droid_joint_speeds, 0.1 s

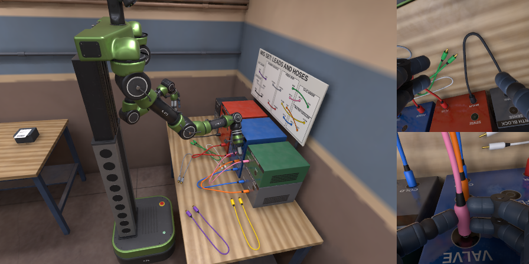R joints -19 34 57 -40 -98 -71, 655 -101 189, 11 0 -99, 0 100 0, 7, tips 0 -12 127, 12 12 130, -12 12 130. L joints 36 -22 138 -10 -76 -148, 331 394 275, 19 -9 -98, 42 91 0, 70, tips 0 44 144, 12 -43 145, -12 -43 145. Torso joints 778. Base. Camera 164 -1067 1061, 19 80 -56, 98 -20 4

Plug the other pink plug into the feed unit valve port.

[0.00, 0.04, -0.07, 0.00, 0.02, 0.02, 1.00, 0.000, 0.000, 0.000, 0.000, 0.000, 0.000, 0.000, 0.000, 0.000, -0.01, 0.01, -0.01, 0.00, 0.00, 0.00, 0.44, 0.000, 0.000, 0.000, 0.000, 0.000, 0.000, 0.000, 0.000, 0.000, 0.000, 0.000, 0.000, 0.00]
